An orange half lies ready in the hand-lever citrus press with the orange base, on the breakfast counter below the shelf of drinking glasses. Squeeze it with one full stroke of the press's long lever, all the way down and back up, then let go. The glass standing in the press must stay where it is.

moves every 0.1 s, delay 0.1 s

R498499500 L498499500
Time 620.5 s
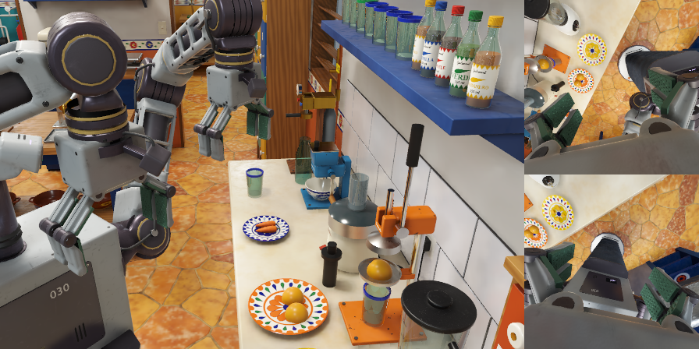C527 R454584368501600500436501423112e366564336 L488586444499600500435499424112e439577517

L499499502499496500500e504503503
L502500505498491499500e508507508
L507501511495483499500e513514515
L511503517493474499496e518522521
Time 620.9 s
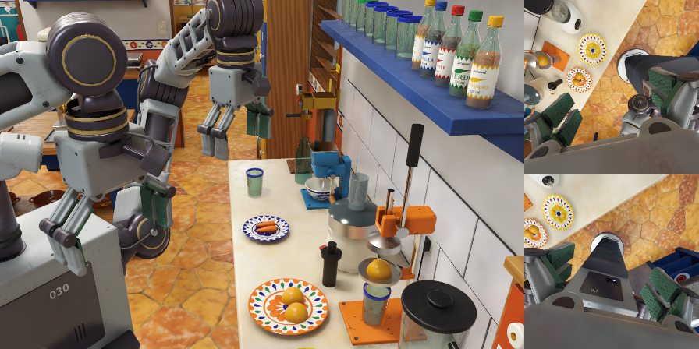C527 R454584368501600500436501423112e366564337 L489586445500600497443498418112e441578519

L515504521491467499500e510524522
L517505523489462500500e493519518
L517504524488460502500e482514515
L517504524487460504497e478511512
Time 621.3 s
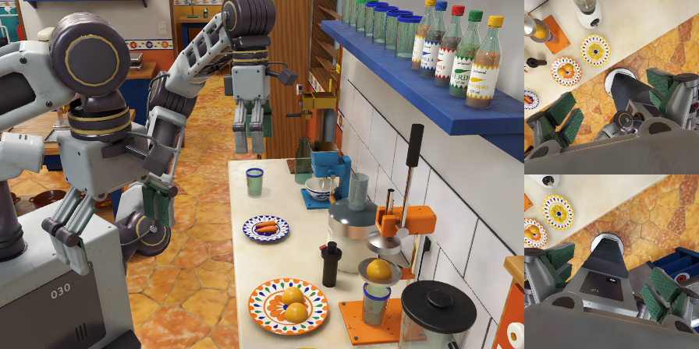C527 R454584369501600500436501423112e366564337 L497589455505598483492484402108e443588528

R496498498 L517504523487461505500e477509510
L517504523487462506500e485513511
L518504524486463508500e493517513
L519505524486464509500e500521514
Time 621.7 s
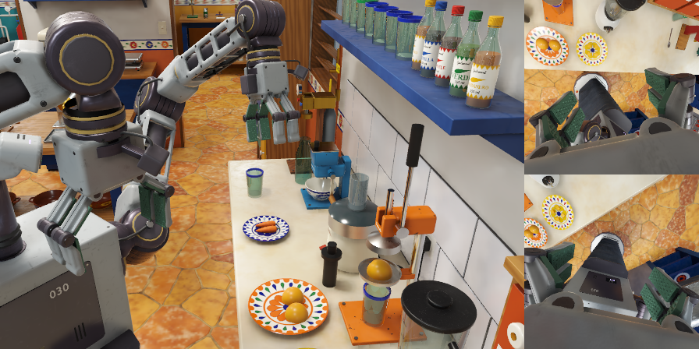C527 R453584368501600500436501423112e366564336 L506592465510594468550467420105e434593534

L519505524486464510496e499520513
R498499500 L518505524485465512500e500520512
L516504523484466513500e501520511
L516504522484466515500e500519510
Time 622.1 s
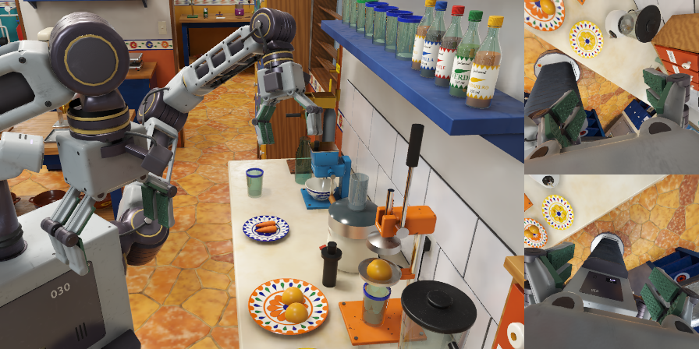C527 R454584368501600500436501423112e366564336 L516595477515586452591469474101e434605541

L517504523483467516497e503520510
L518504523482468517500e505520509
L519505524482468519500e503517507
L519505525481468521500e503515506
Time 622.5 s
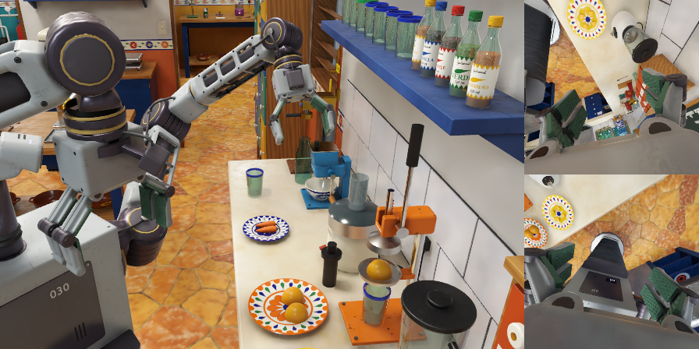C527 R453584368501600500436501423112e366564336 L525598487520577439596496528098e435613545

L519504524480470522496e502512505
L519505523480471523500e504512504
L518505523480472524500e502506502
L518504523479474525500
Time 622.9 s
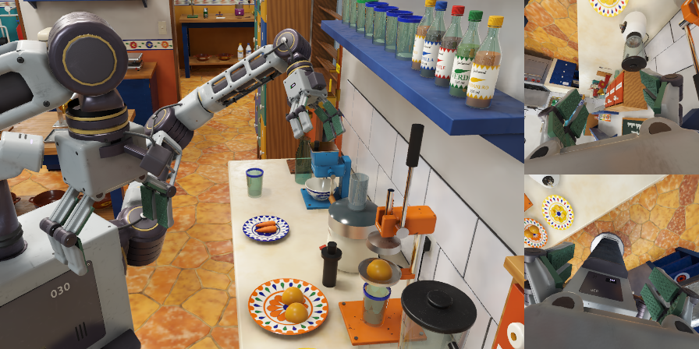C527 R454584368501600500436501423112e366564336 L535601497525564428568542560094e435618547

L519503524479475526497
L520504524478477527500
L520505523478478528500
L520505523478479529500
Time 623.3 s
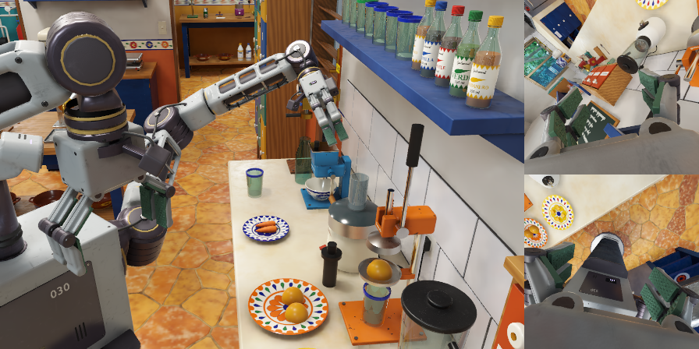C527 R453584368501600500436501423112e366564336 L544603506527552419526577558091e436616546

L520504523477481530496
L521504522477483531500
L521505521477484531500
L521505520477486531500
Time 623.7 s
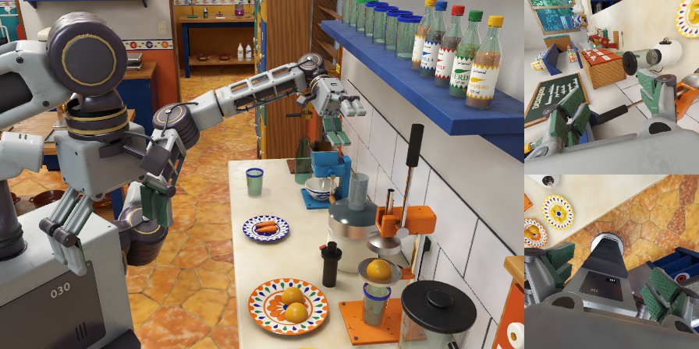C527 R454584368501600500436501423112e366564336 L555606518530535411464590523087e443614545

L522504521476487532497
L523504520476489533500
L523504518476491533500
L525505516476493533500
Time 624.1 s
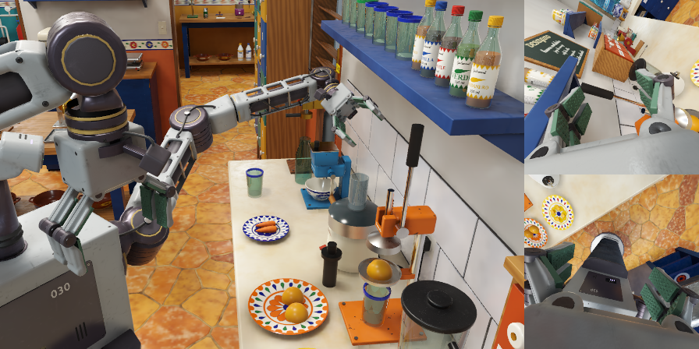C527 R454584368501600500436501423112e365564336 L566609527532518407422561485084e455616543

L525505512477495532496
L524504504478496530500
L520502496481497526500
L511499492487499518500
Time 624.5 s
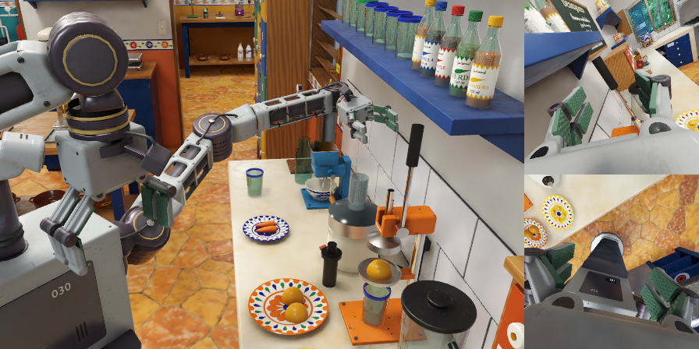C527 R454584368501600500436501423112e365564336 L577612530533505406407517468080e465620540

L504497492492500511500
L499497495496500505500
hold
hold
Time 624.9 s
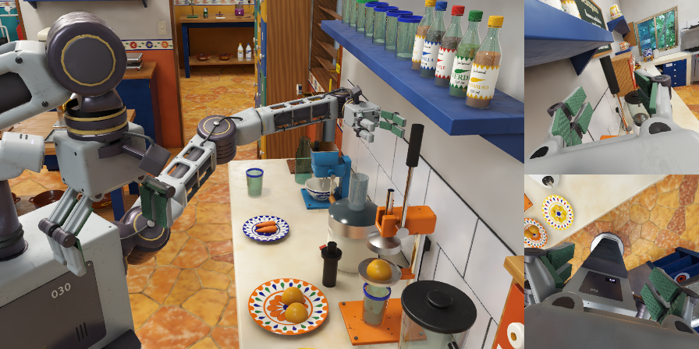C527 R453584368501600500436501423112e365564336 L579611527533500406406499467080e468621539

hold
hold
hold
L496497498
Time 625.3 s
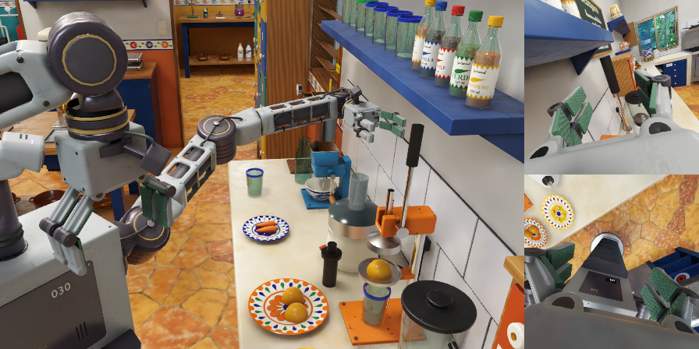C527 R454584368501600500436501423112e365564336 L580612527533500406406499467080e468621539

L495496498
hold
hold
hold
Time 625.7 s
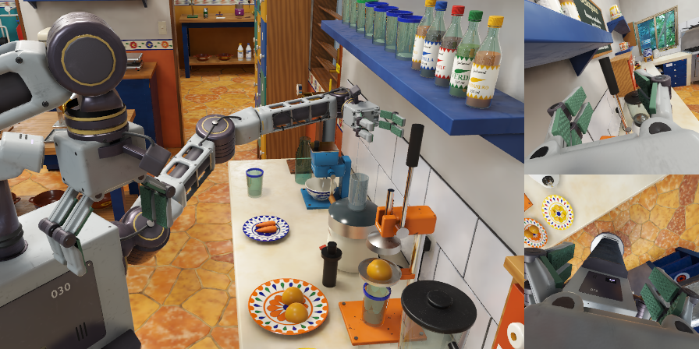C527 R453584368501600500436501423112e365564336 L579611527533500406406500467080e467620539

hold
L504501491500500500497
L509502481500500500490
L513501469
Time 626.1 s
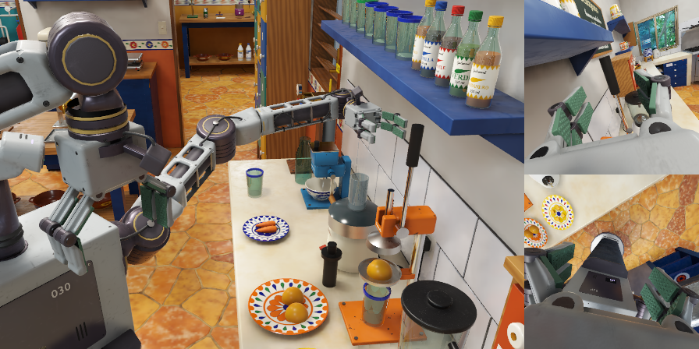C527 R454584368501600500436501423112e365564336 L581612524533500406406499467075e468621539

L514498459500500500485
L514498454
L513498456500499500488
L510497467
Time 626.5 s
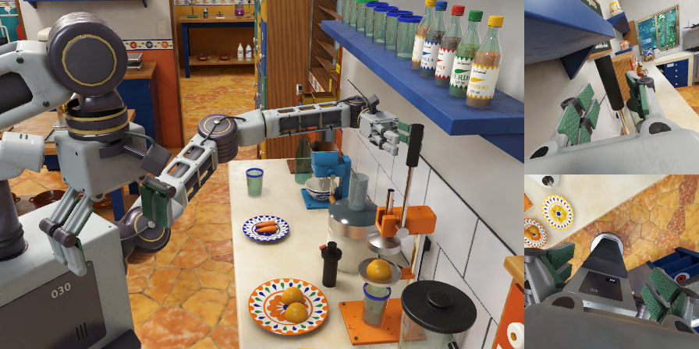C527 R454584368501600500436501423112e365564336 L587613506532500405405499468053e469620538

L505497479
L501498490
hold
hold
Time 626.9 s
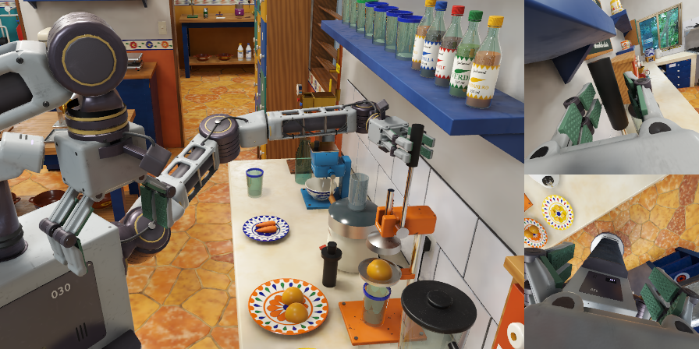C527 R454584368501600500436501423112e365564336 L590612498533500406406499467050e470619537

L497498500500500500460
L498498499500500500460
L498498499500500499460
L498498499500500499466
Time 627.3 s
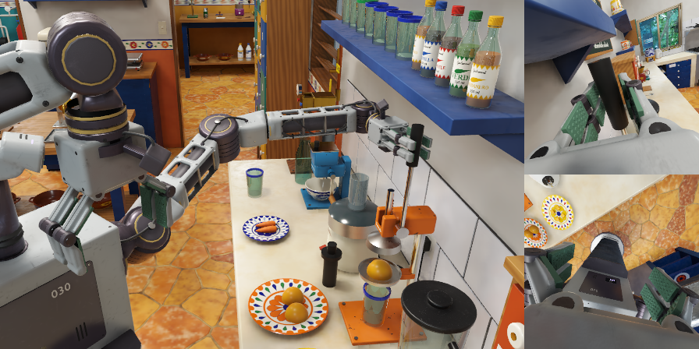C527 R453584368501600500436501423112e365564336 L590612498533500406406499467026e470619537

hold
hold
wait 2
L492498499500500497500
L485499499500500493500
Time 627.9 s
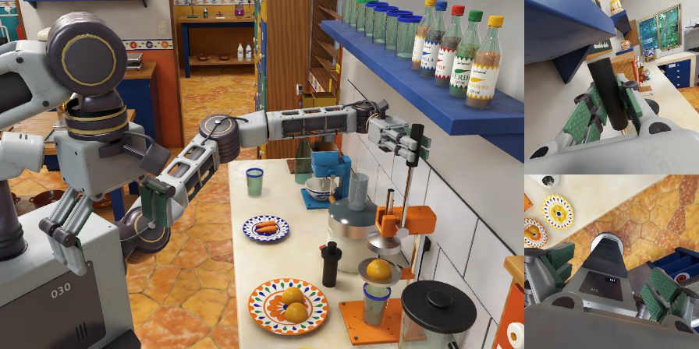C527 R454584368501600500436501423112e365564336 L590612498533500406406500467026e471619537

L476500498501500489500
L470502498501500486500
L464505498502500483500
L461508497502500482500
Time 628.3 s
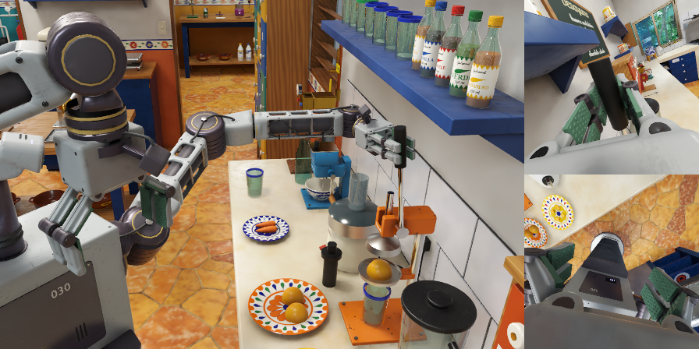C527 R453584368501600500436501423112e365564336 L578613497533494406408520467026e457619543

L461511497502500481500
L462514498502500481500
L463517498503500481500
L465520498503500481500
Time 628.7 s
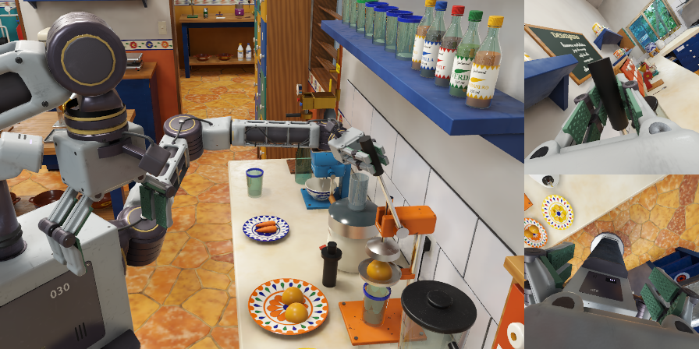C527 R453584368501600500436501423112e366564336 L561619496530486406418547467026e442625548

L466522498503500481500
L468525499503500482500
L470527499503500482500
L472529499503500481500
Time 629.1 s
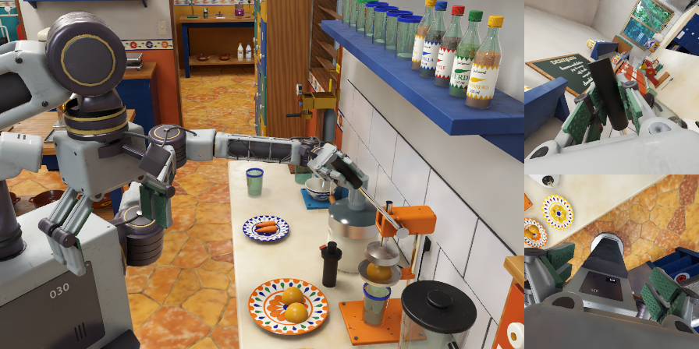C527 R453584368501600500436501423112e366564336 L549628495526481405433567468026e433631550

L474531499503500481500
L477533499503500482500
L480532500502500483500
L484529500502500485500
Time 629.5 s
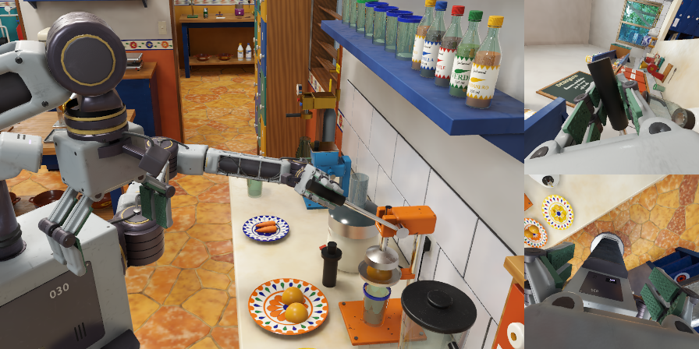C527 R453584368501600500436501423112e366564336 L538641494520476405455584470026e427640551

L488523501502500488500
L492518501502500491500
L494513501501500494500
L496509501501500496500
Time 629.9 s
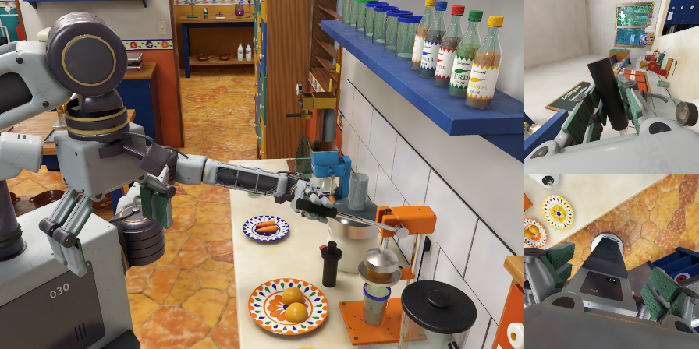C527 R454584368501600500436501423112e366564336 L534650494516474405470591471026e425647551

L497506501
hold
hold
L497506501
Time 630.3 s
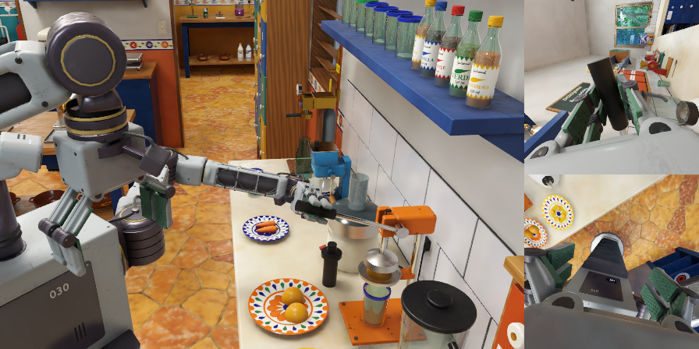C527 R453584368501600500436501423112e366564336 L534651493515474405471591471026e425647551

L497506501501500498500
hold
L497506501
hold
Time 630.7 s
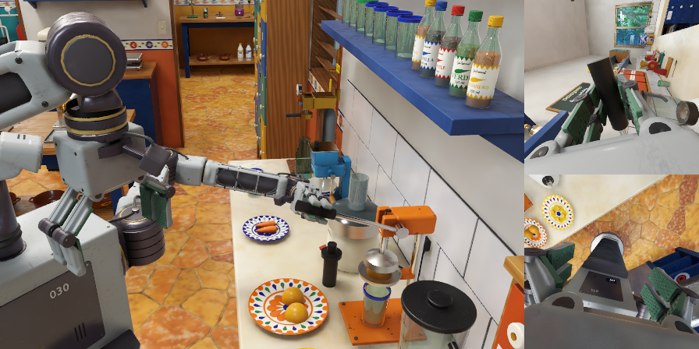C527 R453584368501600500436501423112e366564336 L534651493515474405471591471026e425647551

hold
L497507501
hold
L498503502500500499500
